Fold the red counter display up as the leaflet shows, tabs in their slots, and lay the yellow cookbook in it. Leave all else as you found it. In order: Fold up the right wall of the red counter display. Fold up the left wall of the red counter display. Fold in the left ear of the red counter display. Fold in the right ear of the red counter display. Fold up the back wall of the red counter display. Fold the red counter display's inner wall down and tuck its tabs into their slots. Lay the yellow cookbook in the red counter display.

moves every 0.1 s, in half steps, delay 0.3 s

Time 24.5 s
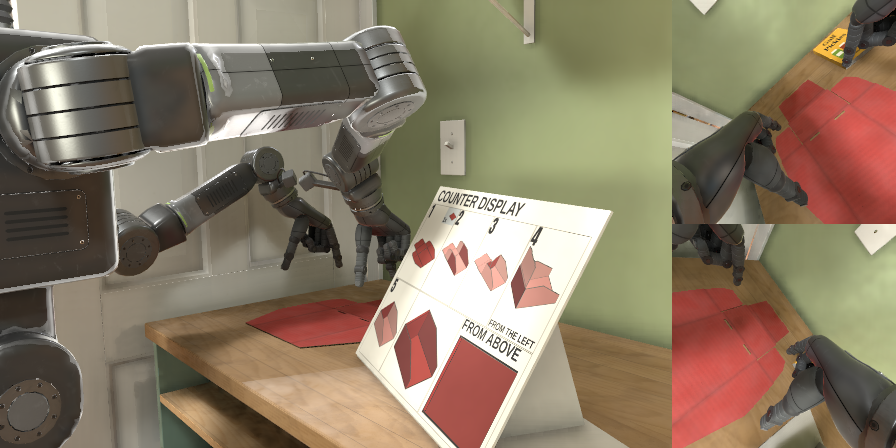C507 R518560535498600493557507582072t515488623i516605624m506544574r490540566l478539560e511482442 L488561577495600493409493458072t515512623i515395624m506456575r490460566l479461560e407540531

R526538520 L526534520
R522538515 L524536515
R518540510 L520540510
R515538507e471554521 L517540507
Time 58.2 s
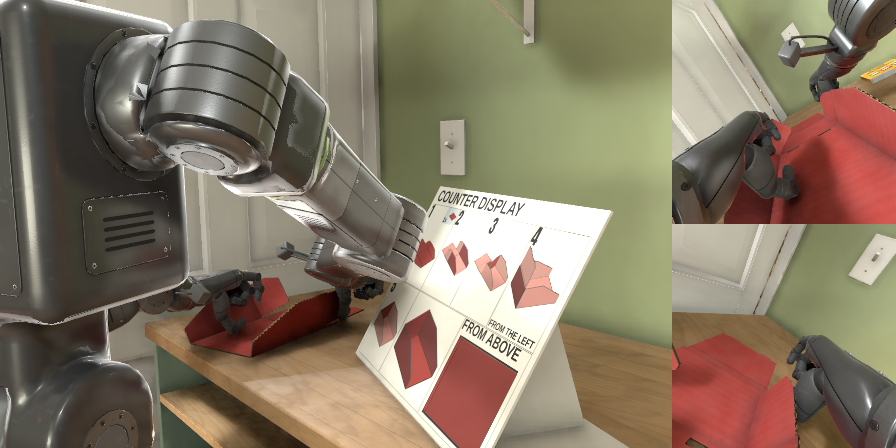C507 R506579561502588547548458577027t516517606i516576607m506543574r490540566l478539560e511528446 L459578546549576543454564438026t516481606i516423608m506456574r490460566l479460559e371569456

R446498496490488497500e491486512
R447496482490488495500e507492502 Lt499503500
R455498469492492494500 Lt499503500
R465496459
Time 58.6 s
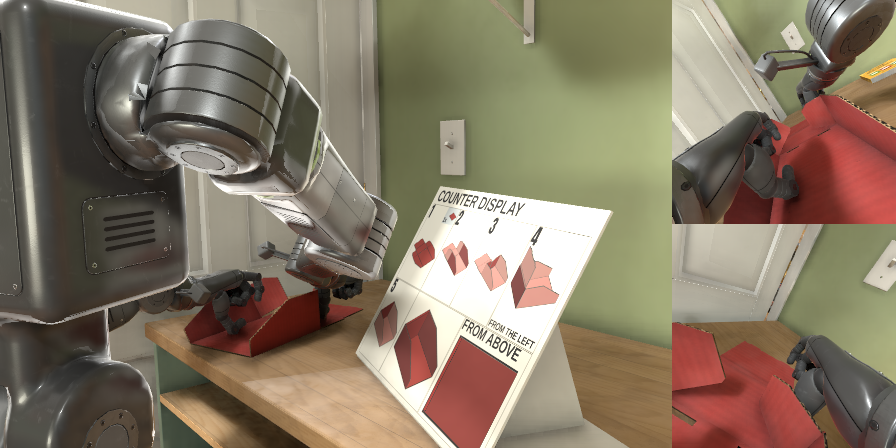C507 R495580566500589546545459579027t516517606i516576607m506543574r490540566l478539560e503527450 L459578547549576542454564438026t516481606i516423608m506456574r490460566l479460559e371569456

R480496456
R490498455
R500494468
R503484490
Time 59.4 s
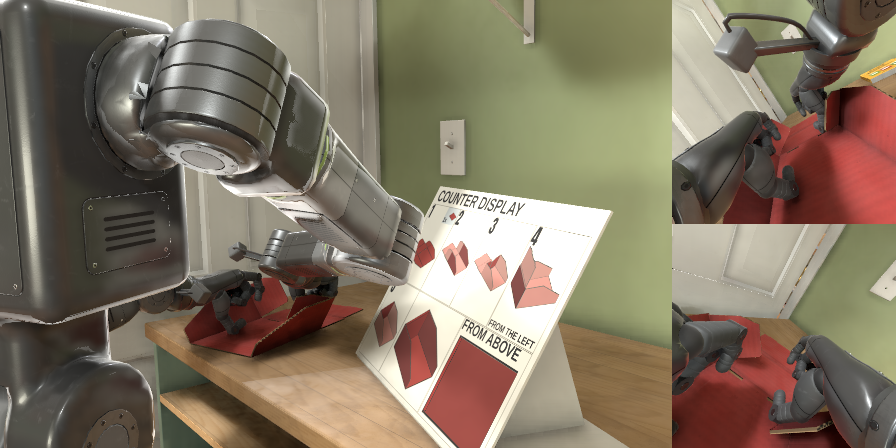C507 R485578554500591541539462584027t516518606i516576607m506543574r490540566l478539560e511529445 L460578547549576542454564438027t516482607i516423608m506456574r490460566l479460559e371569456

R519424517498500501500 L505482479502514499500t500504499
R510446509496500501500t500501500 L507474470504520499500
R502472506494500500500 L506470462506522498500t501499499
R498486507489502500500 L503474454506524500500
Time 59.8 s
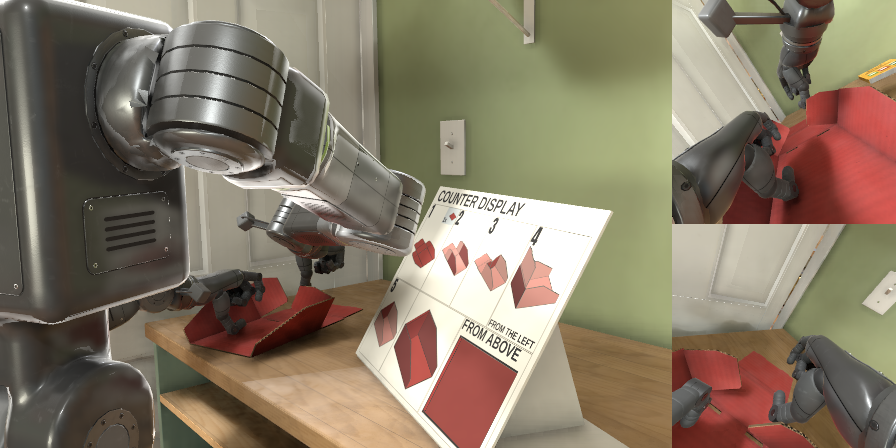C507 R489565561500591541539462584028t516517607i516576607m506543574r490540566l478539560e513520449 L460578546549577541453563439029t515483607i516423608m506456574r490460566l479460559e370569457

R498490507489502500500 L503480459504522501500t500498500
L501490478t500499500
hold
R501498497500500500500
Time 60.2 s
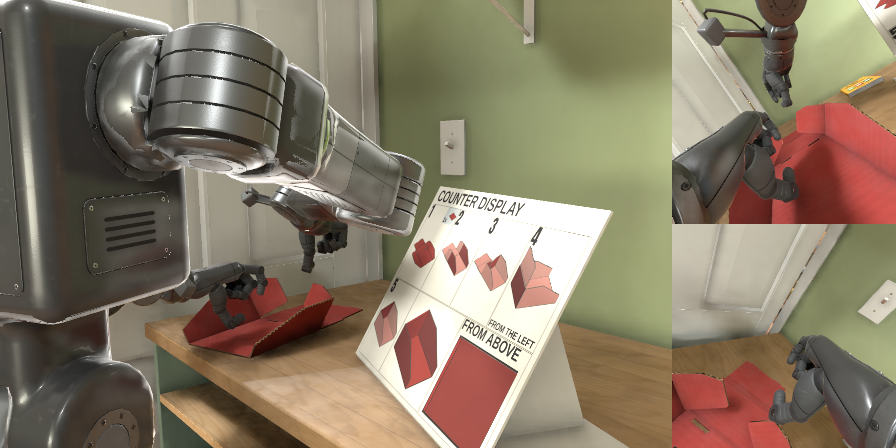C507 R490557563500593536540467586027t516518607i516576607m506543574r490540566l478539560e512515451 L461573539555575536444565448029t516484607i516423608m506456574r490460566l479460559e360565463

hold
R501498496
hold
hold
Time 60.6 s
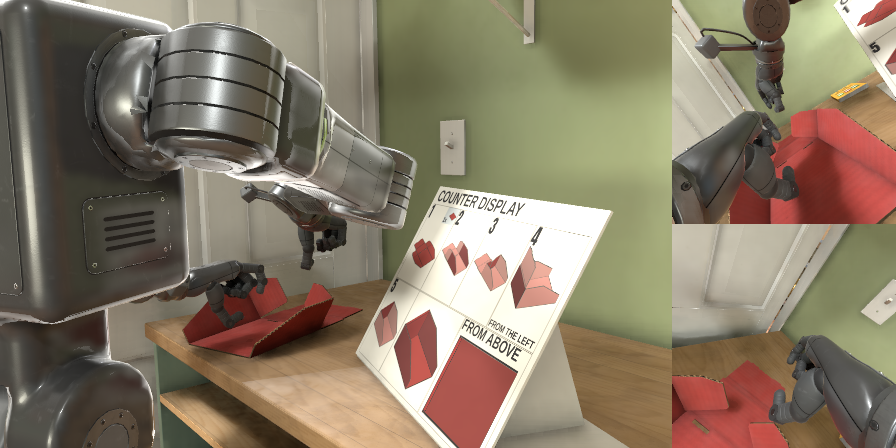C507 R490557563500594534540469586027t516518607i516576607m506543574r490540566l478539560e511514452 L461572536557575533442565452028t516483607i516423608m506456574r490460566l479460559e356563465

hold
R505498496 L504496494 B500501501
R510498492 L507496491 B501502502
R513498489500502500500 L513498489500502500500 B502504503
R518498485 L517500488 B502506504
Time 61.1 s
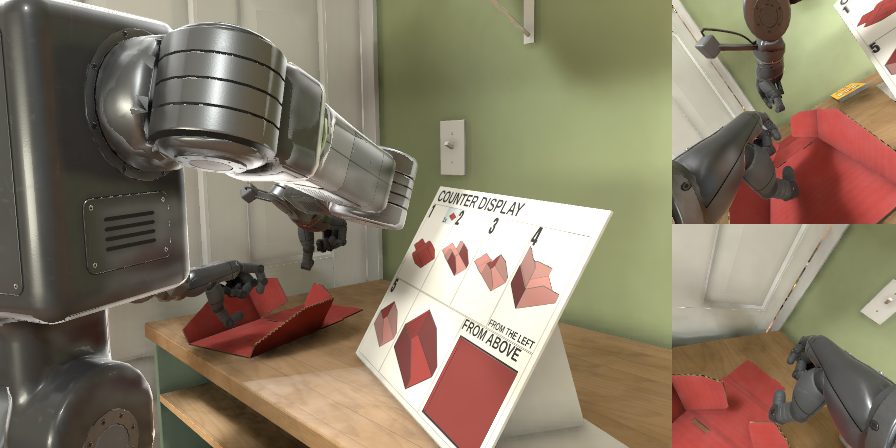C507 R490557563500594534540469586027t516518607i516576607m506543574r490540566l478539560e511514452 L461572536557575533442565452028t516483607i516423608m506456574r490460566l479460559e356563465

R523498481500502500500 L521498486500502500500 B502507506
R528496477500502500500e531496485 L523498481500502500500 B503508507
R533496474500504500500 L530496477502504499500 B503509508
R539498472500504500500 L534498475500504500500 B503511509
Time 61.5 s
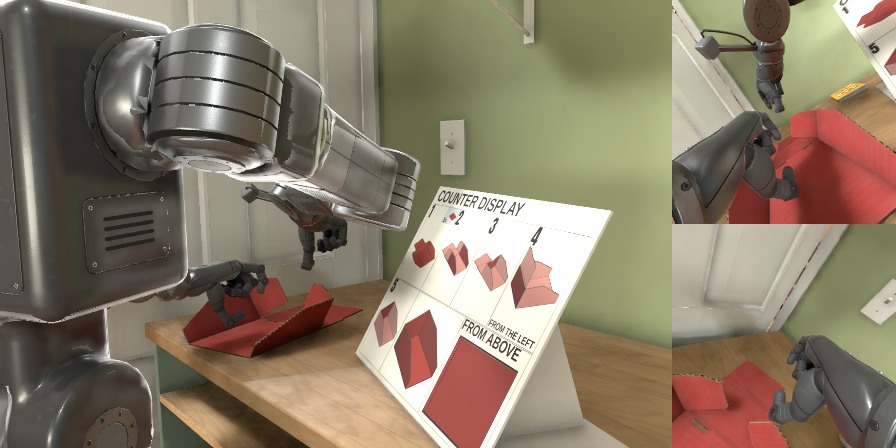C507 R490557563500594534540469586027t516518607i516576607m506543574r490540566l478539560e512514453 L462572536557575533442565452028t516483607i516423608m506456574r490460566l479460559e356564465

R540500469500504500500 L538498474500504500500 B504512510
R544496468500506500500 L539498472500506500500 B505513511
R548498466 L543498470500506500500 B505514512
R551500463500506500500 L544498470500504500500 B504515512
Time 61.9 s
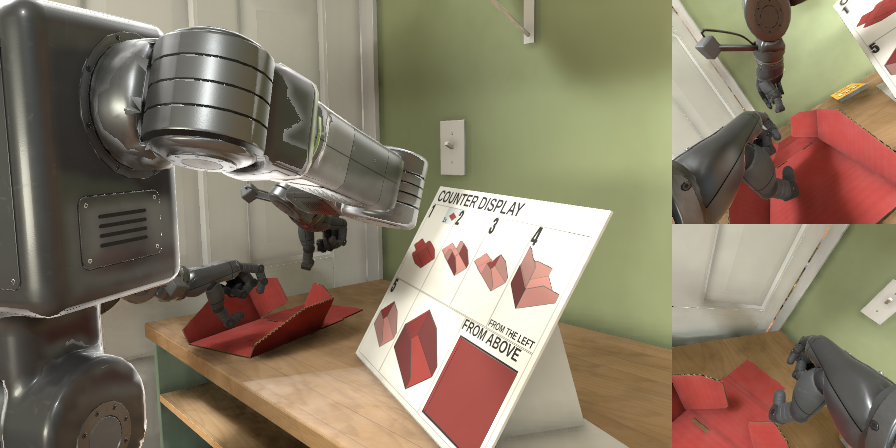C507 R490557563500594534540469586027t516518607i516576607m506543574r490540566l478539560e514514454 L461572536557575533442565452028t516483607i516423608m506456574r490460566l479460559e357566465

R550498461500506500500e545496465 L548498466500504500500 B505515512
R551496459500506500500 L547496465500506500500 B505515513
R554496460500504500500 L548496466500506500500 B505515514
R556500459498504501500 L549498466500506500500 B505516514
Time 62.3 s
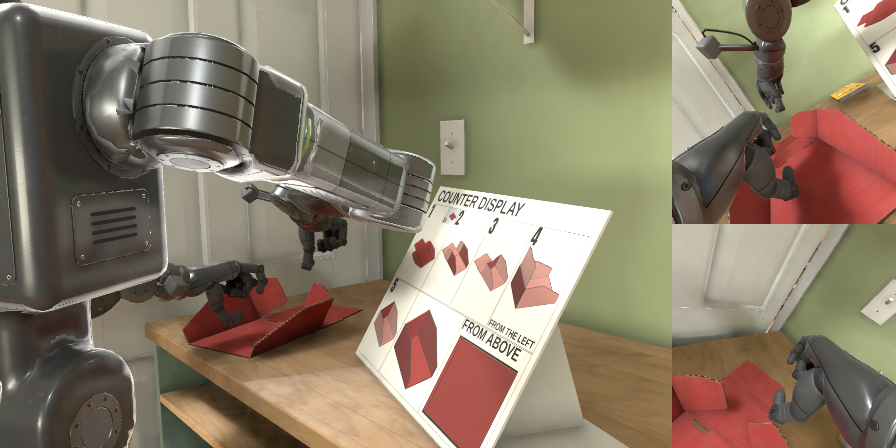C507 R490557563500594534540469586027t516518607i516576607m506543574r490540566l478539560e517516455 L461572536557575533442565452028t516483607i516423608m506456574r490460566l479460559e357567465

R552498461500506500500 L548498466502506499500 B505516513
R552498461500506500500 L548498466502506499500 B505516513
R550498461500506500500e537494462 L546498467500506500500 B505515513
R551498463 L544498468500506500500 B505515513
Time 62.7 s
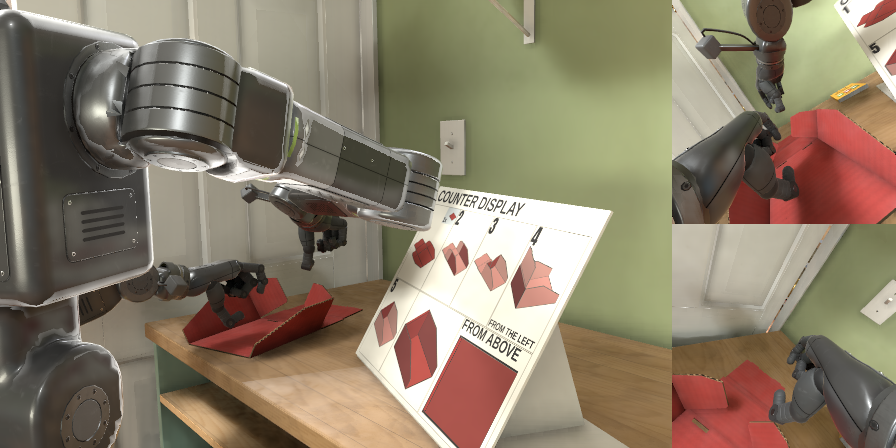C507 R490557563500594534539469586027t516518607i516576607m506543574r490540566l478539560e519515456 L461572536557575533442565451028t516483607i516423608m506456574r490460566l479460559e357569465

R549498464500504500500 L543498470 B505514512
R543498466500506500500 L541498471500504500500 B505513511
R540496469 L537498472500504500500 B504512510
R537498472500504500500 L532498476500504500500 B503512510
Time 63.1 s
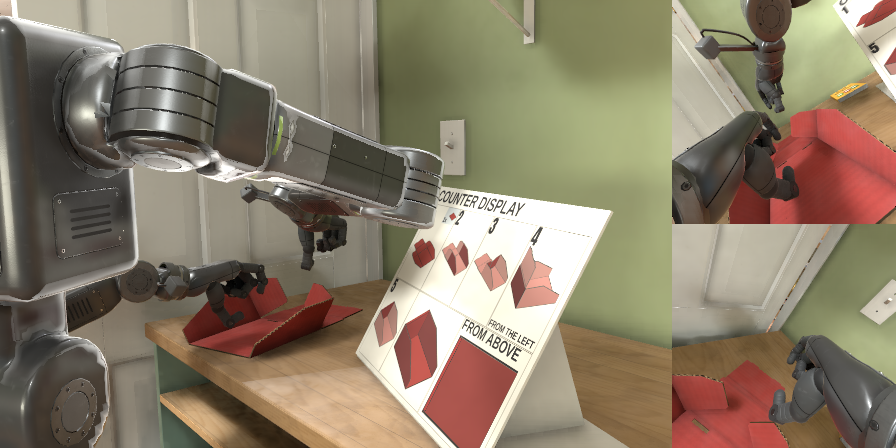C507 R490557563500594534540469586027t516518607i516576607m506543574r490540566l478539560e520515457 L461572536557575533441565452028t516483607i516423608m506456574r490460566l479460559e357570466

R533498474498504501500 L528498477500504500500 B503511509
R527498476 L524498479500504500500 B503509508
R523496481500502500500e516490480 L522496484 B503507506
R520498485 L519498487500502500500 B502506505
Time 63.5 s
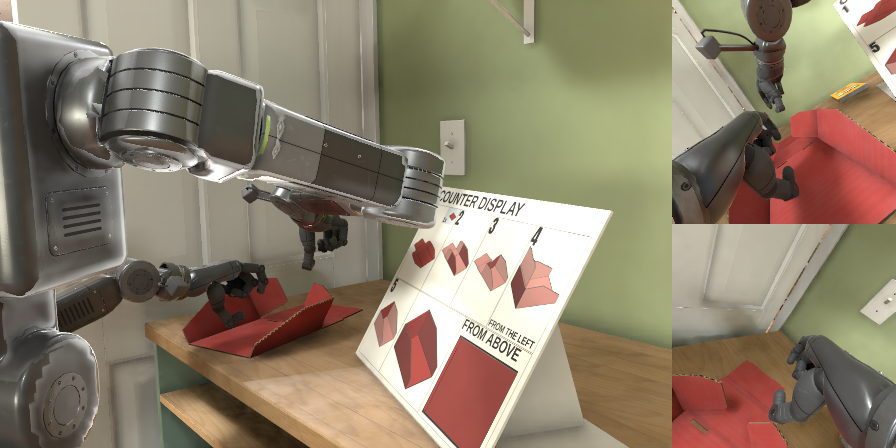C507 R490557563500594534540469586027t516518607i516576607m506543574r490540566l478539560e520515457 L461572536557575534442565452028t516483607i516423608m506456574r490460566l479460559e357570465

R515496488500502500500 L513498489 B502505504
R507500491 L506498492
R501496496 L501496496
R501498496
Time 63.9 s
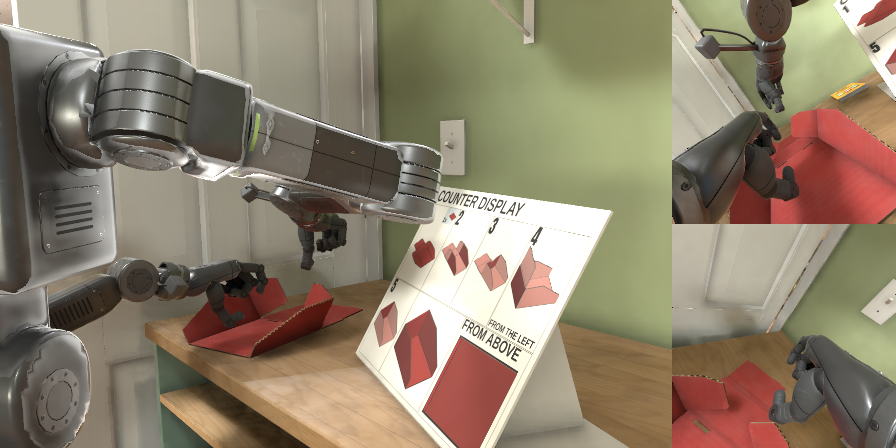C507 R490557563500594534540469586027t516518607i516576607m506543574r490540566l478539560e520513457 L461572536557575533442565452028t516483607i516423608m506456574r490460566l479460559e357569465

L499498498
hold
hold
R516510522489502500500 L497500480502514499500
